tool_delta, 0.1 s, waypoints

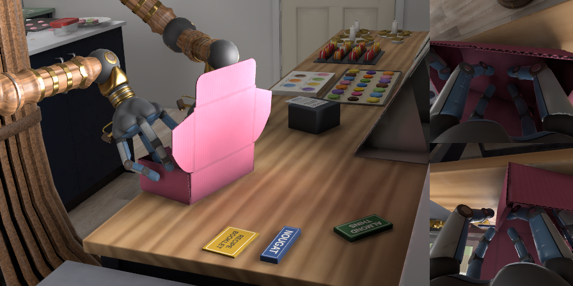R -138 532 1328, 51 78 -36, 85 -39 35, 50, tips 0 -35 179, 28 -4 176, 0 35 179, -35 0 179. L -55 584 1447, -21 94 -27, -15 24 96, 47, tips 0 32 177, 34 0 178, 0 -35 179, -32 1 178. Base. Camera 1411, -2 34 94, 100 5 0

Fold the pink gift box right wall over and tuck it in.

R513486517519522514499t500500499i504480500m499500500r500501500 L496507513501501500523t500523507i500500500m500500500r474508507 B500500500
